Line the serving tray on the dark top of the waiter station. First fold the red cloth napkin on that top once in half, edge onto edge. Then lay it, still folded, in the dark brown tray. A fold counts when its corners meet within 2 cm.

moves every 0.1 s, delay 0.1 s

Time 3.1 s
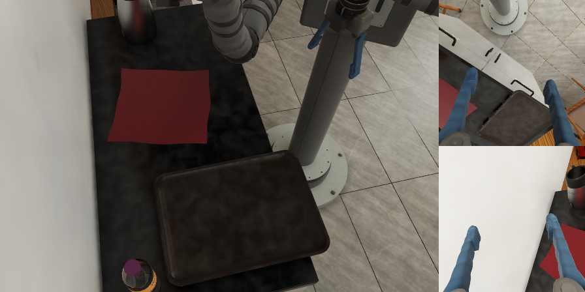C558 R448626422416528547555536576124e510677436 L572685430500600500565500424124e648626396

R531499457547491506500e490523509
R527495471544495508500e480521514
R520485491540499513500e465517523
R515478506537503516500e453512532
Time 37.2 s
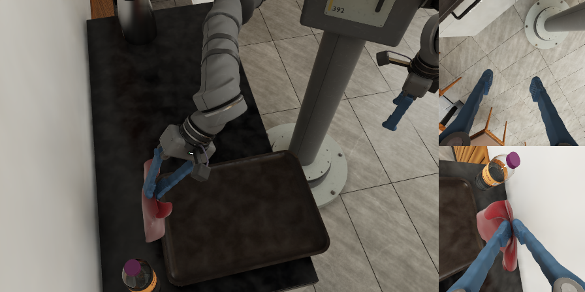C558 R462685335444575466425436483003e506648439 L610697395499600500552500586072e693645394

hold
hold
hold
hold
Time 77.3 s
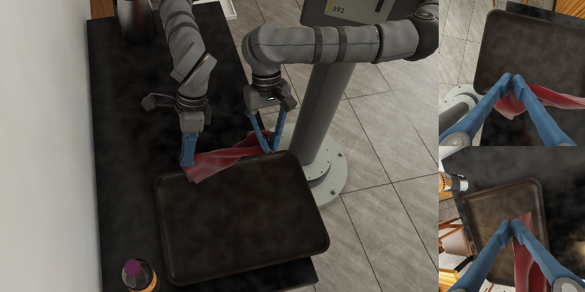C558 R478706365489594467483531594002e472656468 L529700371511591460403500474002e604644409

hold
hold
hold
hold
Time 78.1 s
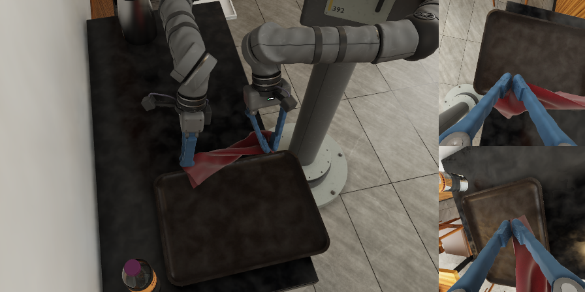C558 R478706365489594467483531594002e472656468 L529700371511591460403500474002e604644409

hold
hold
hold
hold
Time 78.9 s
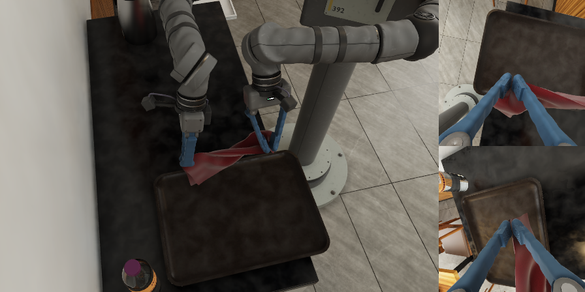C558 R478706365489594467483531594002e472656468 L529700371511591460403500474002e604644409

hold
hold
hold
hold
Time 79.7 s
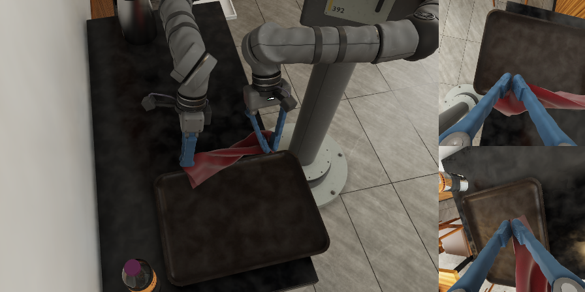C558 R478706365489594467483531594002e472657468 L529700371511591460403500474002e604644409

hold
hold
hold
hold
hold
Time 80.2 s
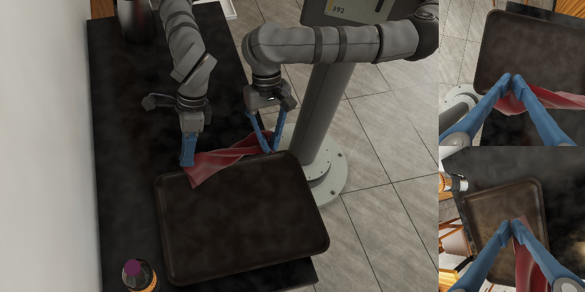C558 R478706365489594467483531594002e472656468 L529700371511591460403500474002e604644409

hold
hold
R502506488498500502500 L503510490500507500500
R505513477495501503500 L506520479500513500500
R508520468494502504500 L509529471500517500500
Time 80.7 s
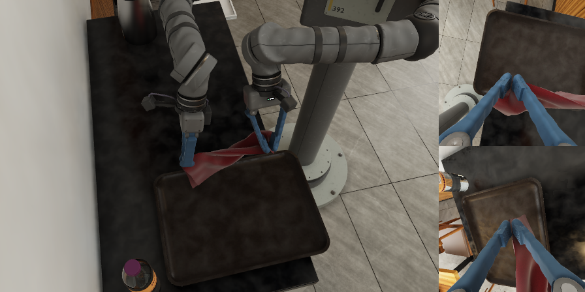C558 R478707363488593466483532593002e473658466 L529702370509591459402500478002e607646406

R509523466493502504500 L509530468500517500500
R508524467494502504500 L509531470499514500500
R507526468494502504500 L508532469499511500500
R508526468494501504500 L509532469
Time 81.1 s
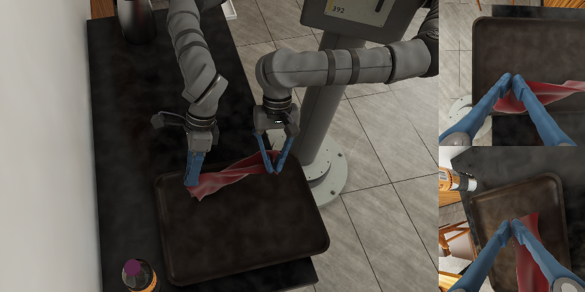C558 R481714352483590460483537591002e479663459 L532712360502591458400500497002e614653400

R507527470494501504500 L508532469
R506528470495501504500 L508532469
R506529470495502503500 L507532469
R507528471497501502500 L507531470
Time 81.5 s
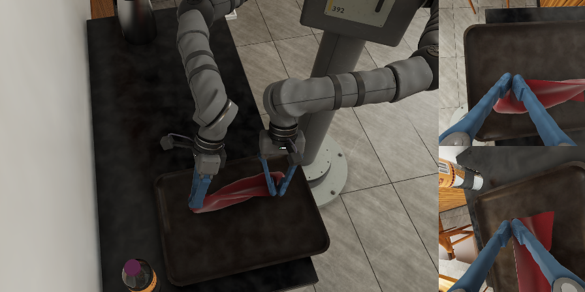C558 R483724341479587455483542589002e485669452 L535723349500591458400501500002e615661399

R506527473 L507530472
R506526475 L507528474
R505524476 L506527476
R504523478 L505525478
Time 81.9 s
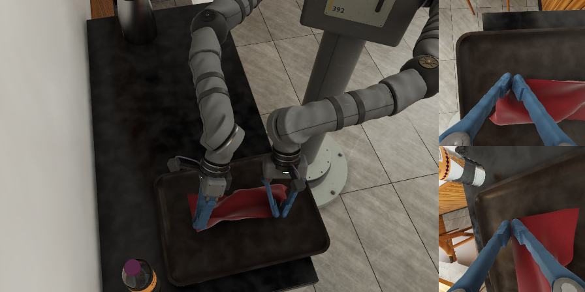C558 R486733332478586454483543588002e495675444 L537733340500591458400500501002e613668399

R504521480 L505522480
R503515487 L504516486
hold
hold
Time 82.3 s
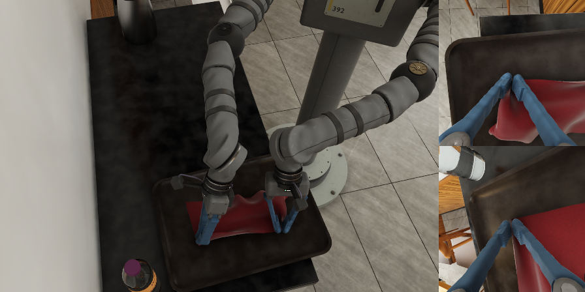C558 R487740326478586454483543588002e504677439 L538740333500591458400500500002e611672401

hold
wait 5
R499502500 L500502499
hold
hold
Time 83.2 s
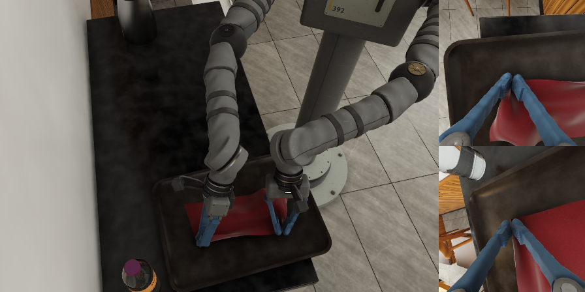C558 R487740326478586453483544588002e504678439 L538741333500591457400500500002e611672401

hold
L500502500
hold
L500503500
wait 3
L501502500500500500510
L503502500500500500518
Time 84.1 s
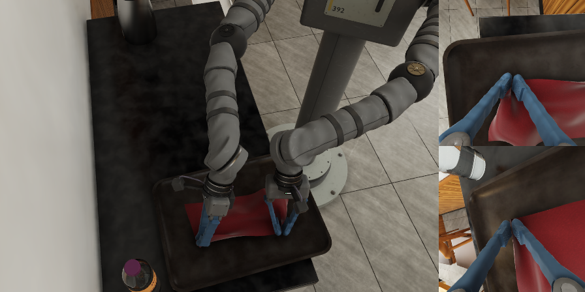C558 R487740326478586453483544588002e504678439 L538741333500590457400500500003e611673401

L505501501
L506500501500500500522
L507501502
L507501502500500500510
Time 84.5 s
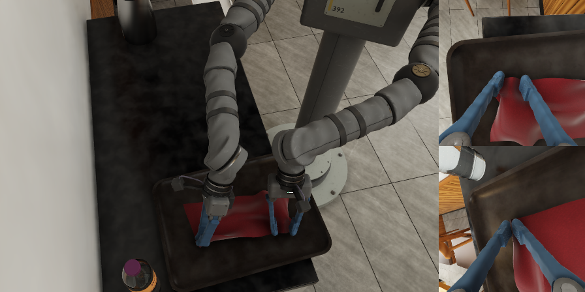C558 R487740326478586453483544588002e504678439 L540741334500590457400500500030e614672399

L507501502
L507501502500500500510
L507501502
L508501501501500500510
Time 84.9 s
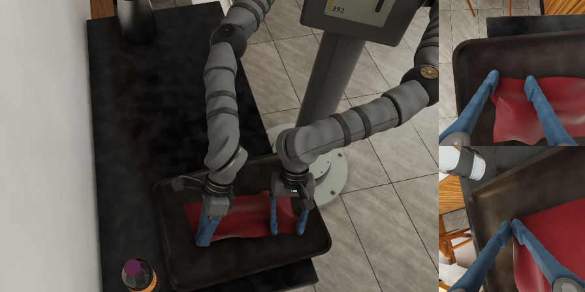C558 R487740326478586453483544588002e504678439 L543740334500590457400500500055e618671397

L507501501
L507501501
L506501502
L505500501
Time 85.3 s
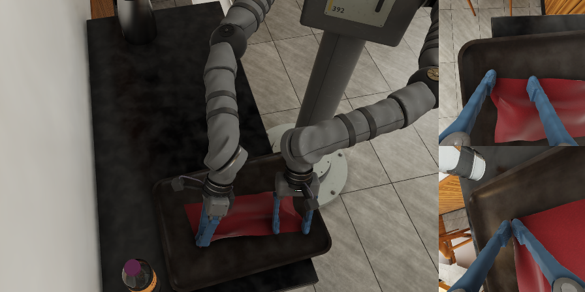C558 R487740326478586453483544588002e504678439 L545740335500591458400500501060e621671395

hold
L502501500
hold
hold
L501483502501498501500
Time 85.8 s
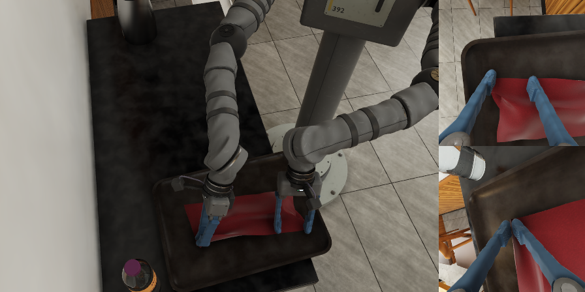C558 R487740326478586453483544588002e504678439 L546740335500591458400500500060e622671395

L503467504504494504500
L504458506512485511500
L506464509521476518500
L507472510527470523500
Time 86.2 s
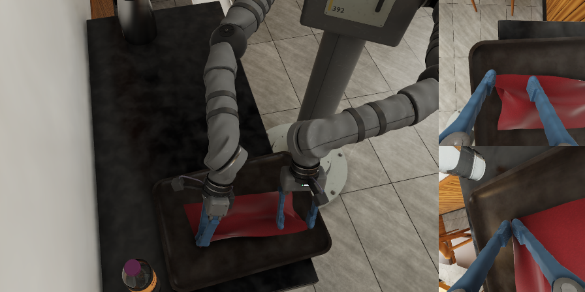C558 R487740326478586453483544588002e504678439 L547731337497593465401493490060e626665393

L508478511529467525500
L509484512529466526500
L509489513529466526500
L509495513528466526500
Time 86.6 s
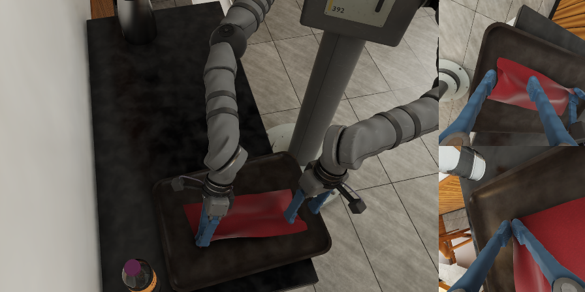C558 R487740326478585453483544588002e504678439 L550723341473596494422475443060e638669389

L509500512529466526500
L509506511529466526500
L508511509529467527500
L506516507529467527500e546571516
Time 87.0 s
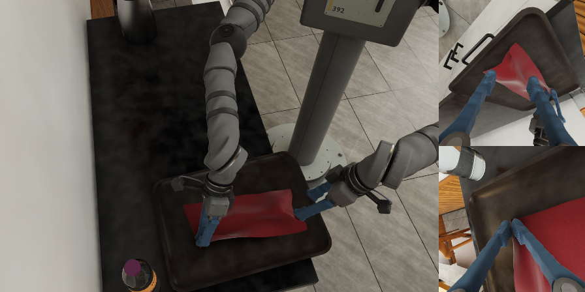C558 R487740326478585453483544588002e504678439 L553724345444583508460481410060e656685388

L504520505527468525500
L503516502519477518500
L501509501510488510500
hold
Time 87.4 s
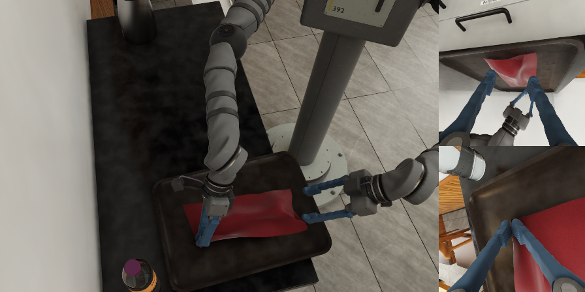C558 R487740326477586453483544588002e504678439 L554729346425566507489499401060e666704394

hold
L500501500
hold
hold
hold
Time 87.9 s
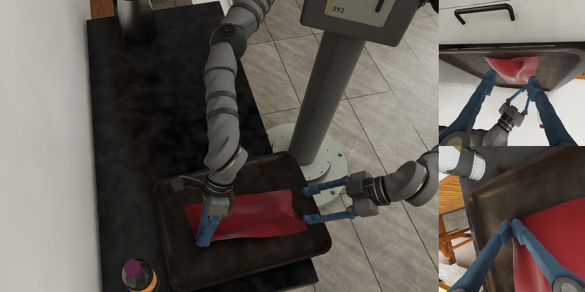C558 R487740326477586453483544588002e504678439 L554729346424565507491500400060e666704394

L499501500
hold
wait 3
L491500510500497487488
L482500519500495474476
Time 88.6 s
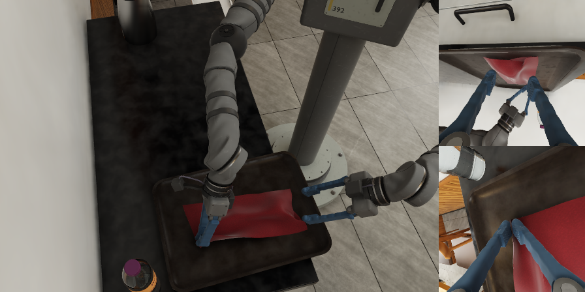C558 R487740326477586453483544588002e504678439 L553730347426567507491500400060e665703394

L476501524499493464500
R500501500 L479505521499492460500
L486512515498492461500
L491516511498493466500
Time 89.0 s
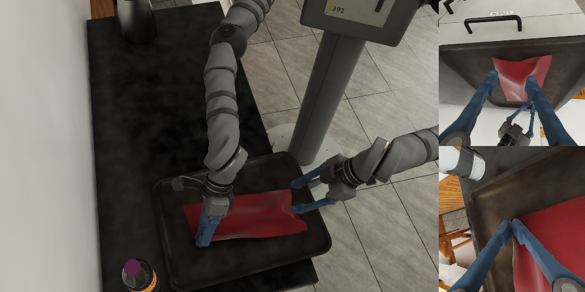C558 R487740326477586453483544588002e504678439 L546731354455589502499502400036e646685389

L495514506498495477500
hold
hold
hold
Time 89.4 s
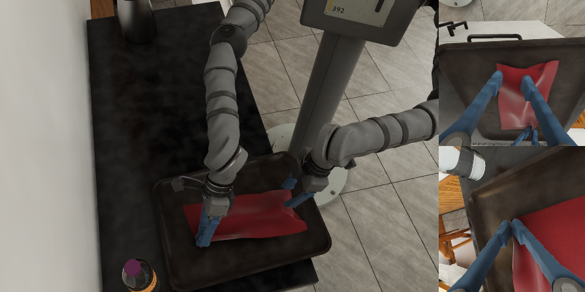C558 R487740325477586453483544588002e504678439 L545735356479598499505500400036e634679391

hold
L500500500
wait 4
L499503500
L496509501501500500500
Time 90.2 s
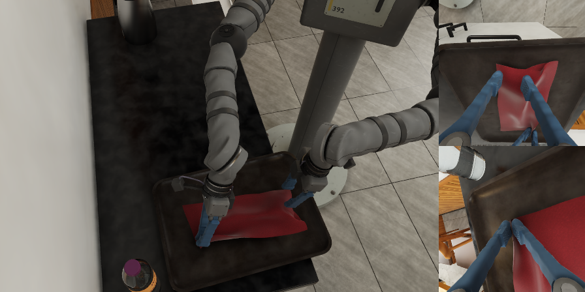C558 R487740326478586453483544588002e504678439 L544735356479598499505500400036e634679391

L495515501
L495519501
L498517500
L499512500
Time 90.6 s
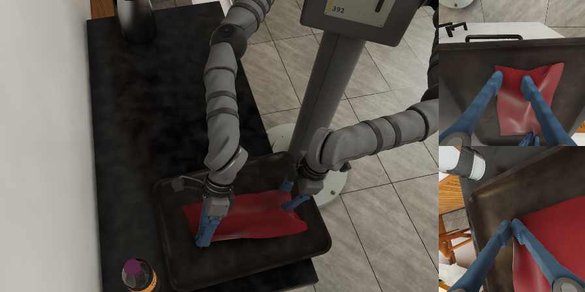C558 R487740325477586453483544588002e504678439 L543741356479598500505501400036e632681392

L499507500
L499505500
hold
hold
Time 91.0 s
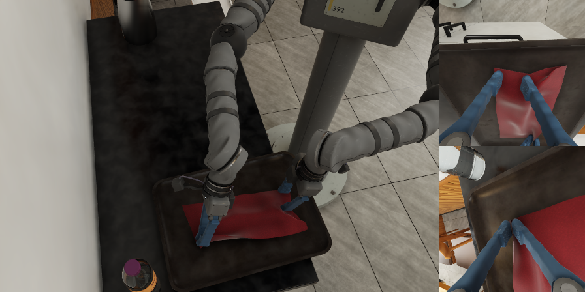C558 R487740326478586453483544588002e504678439 L543741356479598499505500400036e632682392

L500504499501500500495
L500504499501500500490
hold
hold
L500504500500500500495
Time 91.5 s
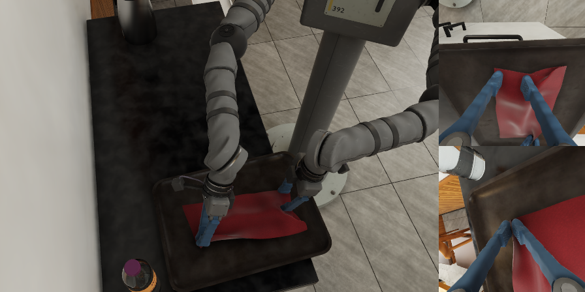C558 R487740326478586453483544588002e504678439 L543741356479598499505500400026e632682392

L500503500500500500493
hold
L500504499501500500490
L500504498
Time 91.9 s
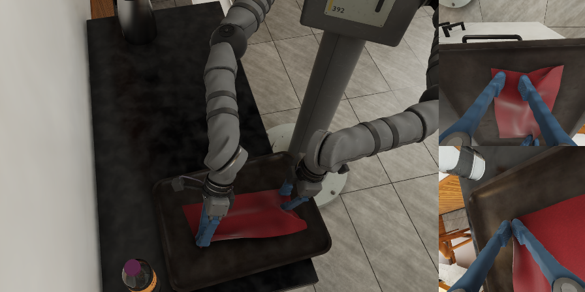C558 R487740326478586453483544588002e504678439 L543742355479598499505500400016e632682392

L499503497501500500492
L499504497
L499503497500500500495
L500503496
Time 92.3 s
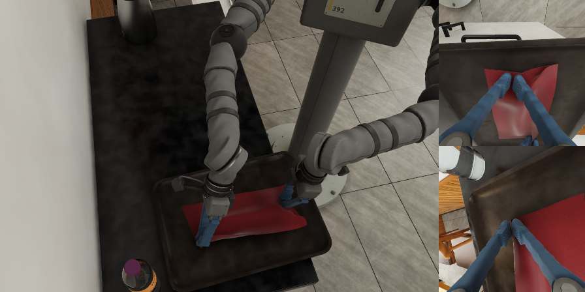C558 R487740326478586453483544588002e504678439 L543742355479598499505500400000e631682393

L500503495
hold
hold
hold
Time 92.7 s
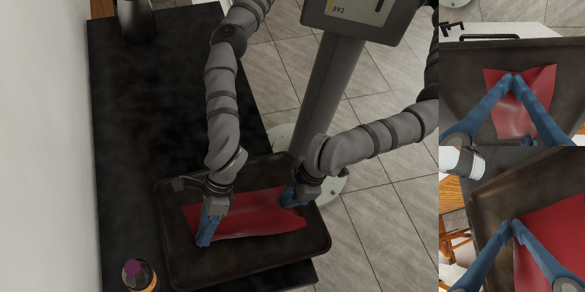C558 R487740326478586453483544588002e504678439 L543742354480598499505500400000e630681393

hold
L501496498
L502489498
L502482497501499500500
L502479497500497500540
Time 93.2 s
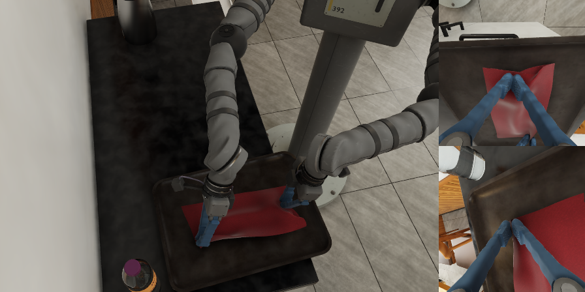C558 R487740326478586453483544588002e504678439 L543738353480598499506500400000e630680392

L504479495500492500540
L506482492500488500540
L508491490500484501540
L507501490500482501540
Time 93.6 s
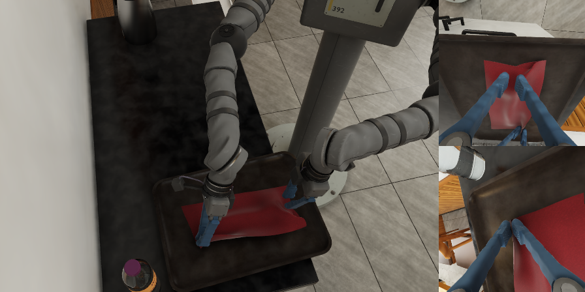C558 R487740326478586453483544588002e504678439 L545733351479598497517500402039e632677391

L506511492500485500540
L504516495500490500540
L502514498500495500500
hold
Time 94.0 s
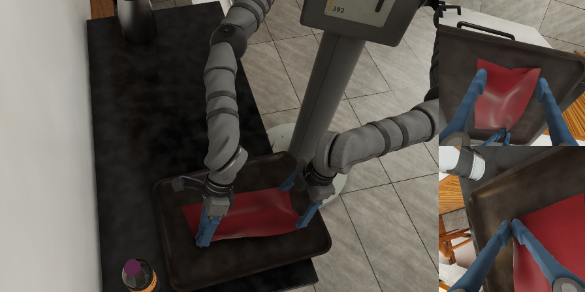C558 R487740326478586453483544588002e504678439 L546738349480598494531500405093e633680391

hold
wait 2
L499503500
L498508502500500499500
L498512502
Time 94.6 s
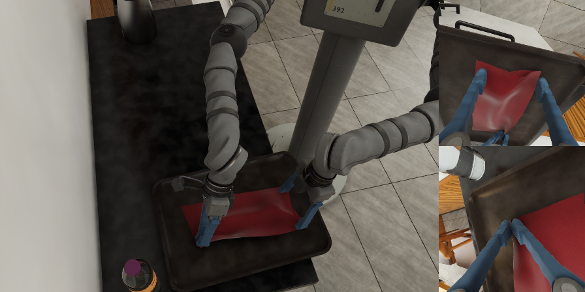C558 R487740326478586453483544588002e504678439 L546738349480598494532500405093e633681391

L498513502
L499511500
L499509500
L499508500
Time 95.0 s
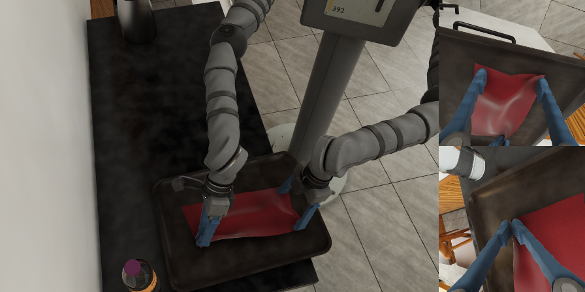C558 R487740326478586453483544588002e504678439 L546741349481598493532500405093e632682392

L500507500
L500506500
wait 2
L499506501501500500507
L499506502501500500514
L499506503
L498506505501500500522
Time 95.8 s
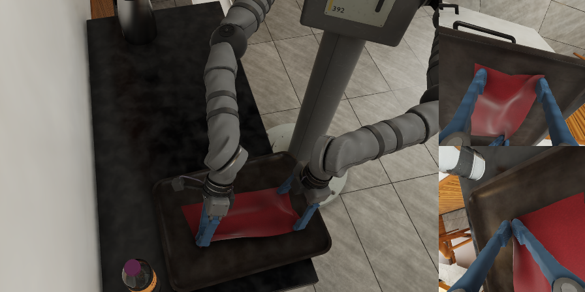C558 R487740326478586453483544588002e504678439 L546742349481598493532500405098e632682392

L498505505
L498505505500500501507
L498505506
L499505505
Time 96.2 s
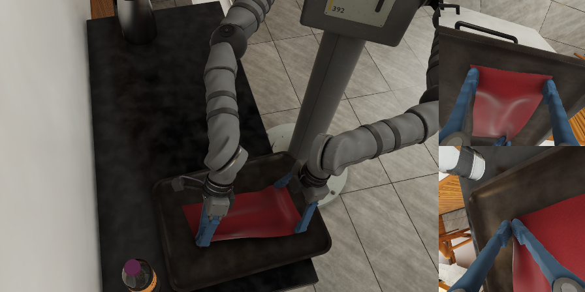C558 R487740326478586453483544588002e504678439 L545742351481598493532500405122e633683392

L499505505501500500500
L499505505
hold
hold
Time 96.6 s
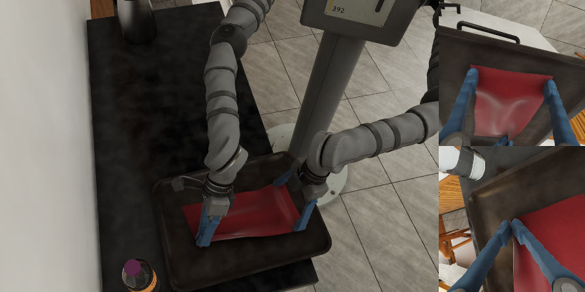C558 R487740326478586453483544588002e504678439 L545742352480598493532500405122e633683392

hold
L500505500501500500490
L501505499501500500490
L502504496501500500490
L503504494
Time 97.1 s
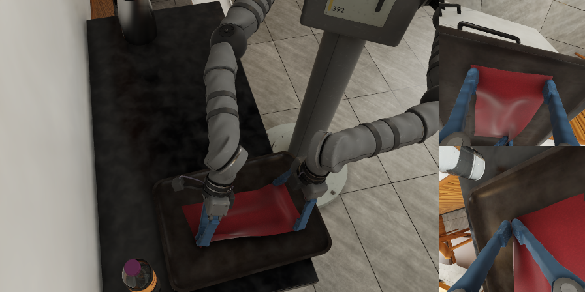C558 R487740326478586453483544588002e504678439 L545742352480598493532500405113e633683392

L503504492501500500490
L504504491501500500490
L503504492501500500490
L504504492501500500490
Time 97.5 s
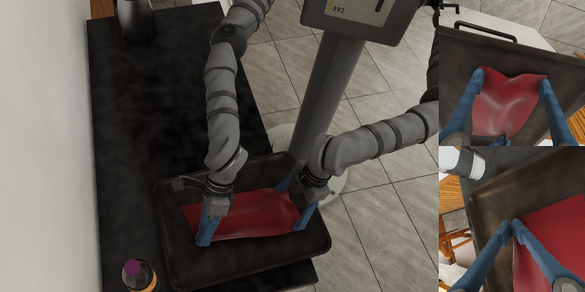C558 R487740326478586453483544588002e504678439 L546741349481598493531500405092e632682392

L503505492501500500490
L504505491500500500490
L503505492501500500490
L504505492501500500490
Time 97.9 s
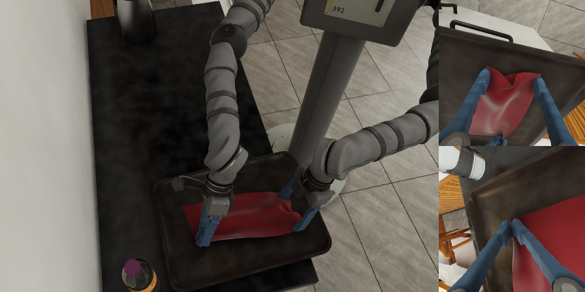C558 R487740326478586453483544588002e504678439 L546741347481598493531500405073e632681392

L503505493501500500490
L502506494500500500490
L501506497501500500490
hold
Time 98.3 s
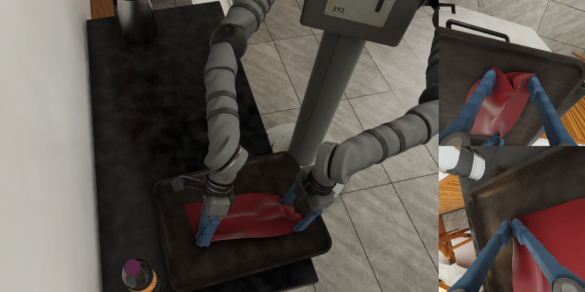C558 R487740326478586453483544588002e504678439 L547741344481598493531500405054e631681392

L501505500501500500497
hold
hold
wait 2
R500500499500500500512 L500506500501500498500
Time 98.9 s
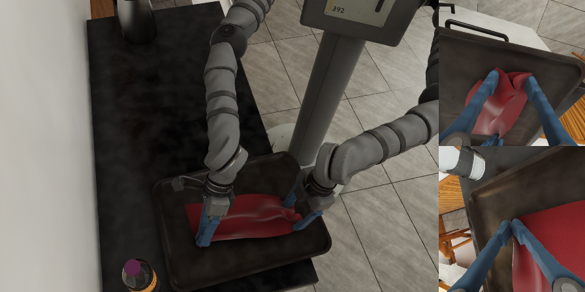C558 R487740326478586453483544588002e504678439 L547741344481598493531500405051e631681392

R500499499 L500506500502500496500
R500498498 L501506501503500493500
R500497496 L501507501503500491500
R501497494 L501507501503500489500
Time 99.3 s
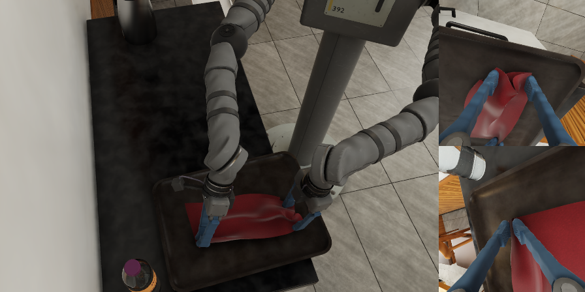C558 R487739325478586453483543588014e505677439 L547741344487599495531500405051e625678394

R502496493 L501507501503500488500
R502495491 L501507500503499490500
R503491491 L501506501502499493500
R506480499500499496500 L501506501501500496500
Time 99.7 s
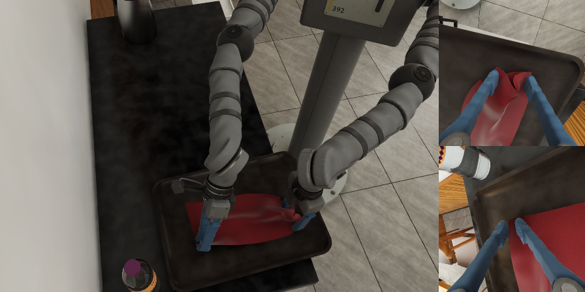C558 R488737322478586453483544588014e510676436 L547742344498600500532500405051e608673403

R510469512499498493497 L502506501500501497500
R515466528499497488500 L502506501499504498500
R522471540499495484500 L502506501499506499500
R529480547500494481496 L503506501500508499500
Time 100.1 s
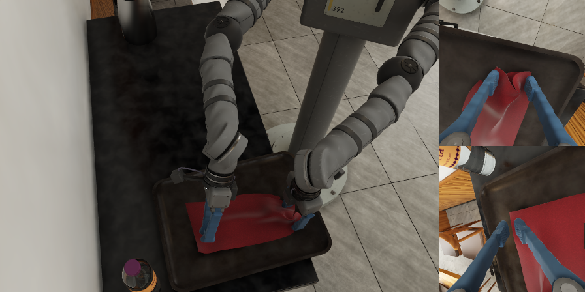C558 R492727329488587452485547587011e495672444 L547742345499600499528500404051e607673404

R534487550500494481489 L504506501500510499500
R537494550500494482500 L504506502500511499500
R540499549500494483500 L504506502499511499500
R543504546500494483500 L504506501499510499500
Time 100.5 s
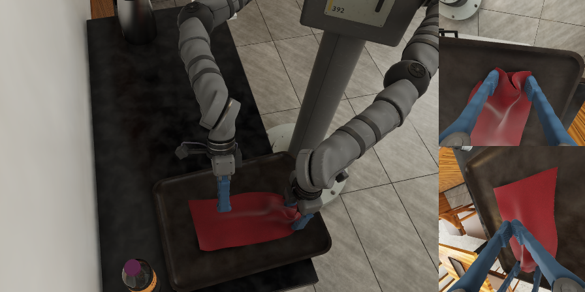C558 R506724348511586450490551586000e479675459 L548742345499600500516500401051e610673402

R545509542500494483500 L503506501499508499500
R546513535500494483500 L503506500500506499500
R546516528500495484500
R544518519500496487500
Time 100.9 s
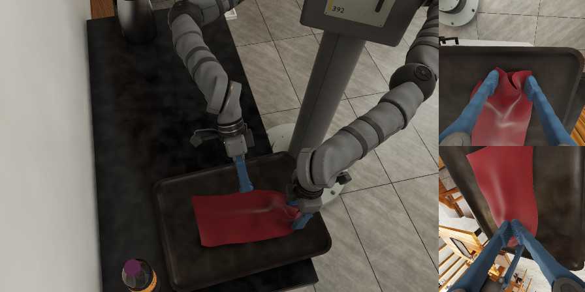C558 R519727358528583451494553585000e473683468 L549742345499600500510500400051e612673401

R541519512500497490500
R529514505500498494500
hold
hold
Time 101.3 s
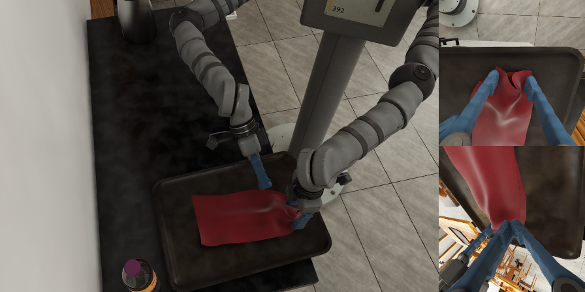C558 R530732361536580452496553585000e474689469 L549742345499600500509500400051e612673401

hold
hold
R501501500
R505502500
R511504499
